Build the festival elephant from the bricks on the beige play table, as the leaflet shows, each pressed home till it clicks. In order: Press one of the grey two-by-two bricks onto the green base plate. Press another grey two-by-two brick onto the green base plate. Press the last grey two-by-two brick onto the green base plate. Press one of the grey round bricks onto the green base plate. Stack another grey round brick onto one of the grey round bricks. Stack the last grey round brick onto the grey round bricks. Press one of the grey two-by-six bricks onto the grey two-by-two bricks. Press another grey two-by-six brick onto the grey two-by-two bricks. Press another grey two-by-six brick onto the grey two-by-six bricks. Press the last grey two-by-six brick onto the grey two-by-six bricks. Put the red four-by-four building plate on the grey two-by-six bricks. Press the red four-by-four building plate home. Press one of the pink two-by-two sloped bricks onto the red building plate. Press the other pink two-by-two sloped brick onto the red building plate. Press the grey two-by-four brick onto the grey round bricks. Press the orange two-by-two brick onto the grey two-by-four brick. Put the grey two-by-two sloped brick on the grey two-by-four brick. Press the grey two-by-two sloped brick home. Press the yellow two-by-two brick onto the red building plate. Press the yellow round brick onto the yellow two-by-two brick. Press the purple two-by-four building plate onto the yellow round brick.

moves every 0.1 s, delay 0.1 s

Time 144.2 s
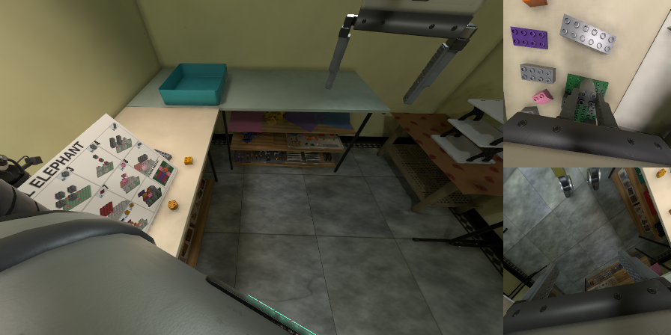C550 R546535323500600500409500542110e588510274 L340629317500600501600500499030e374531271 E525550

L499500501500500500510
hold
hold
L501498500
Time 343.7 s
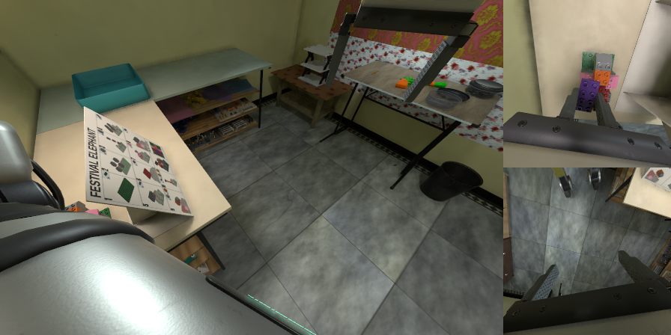C550 R546534324500600500409500542110e588510274 L366607297500600500584500554031e408496313 E525550

L524498493500491500500
L523501494500496500500
L515505496
L506508500
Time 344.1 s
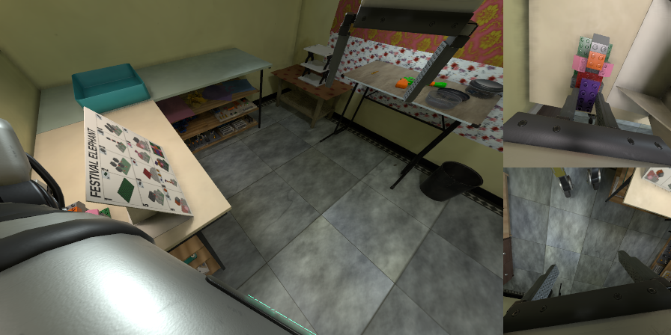C550 R546534324500600500409500542110e588510274 L375608294500600500579500561031e410492312 E525550

hold
hold
hold
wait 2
L499506499500499500500
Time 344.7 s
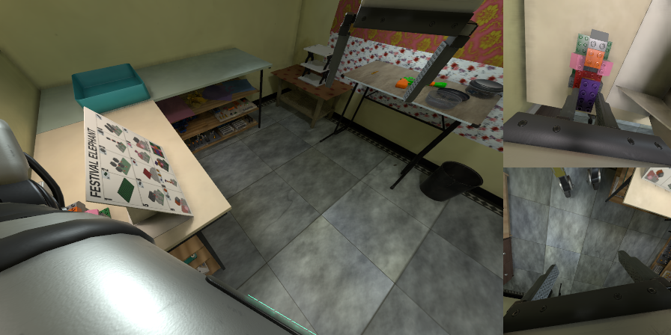C550 R546534324500600500409500542110e588510274 L375609294500600500579500561031e409492312 E525550

L499512498500499501500e492507499
L500511499
L500505500
L500502500
